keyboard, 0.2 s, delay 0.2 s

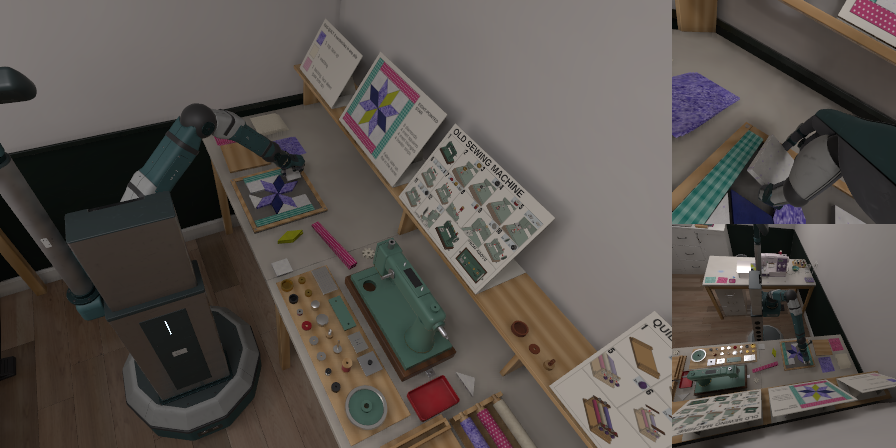R -98 1197 1319, -13 96 24, 89 0 45, 36, tips 15 12 124, 15 82 125, 7 44 69. Base. Camera 1247, 5 75 66, 100 -7 0

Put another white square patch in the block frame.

> d1 f3 x14
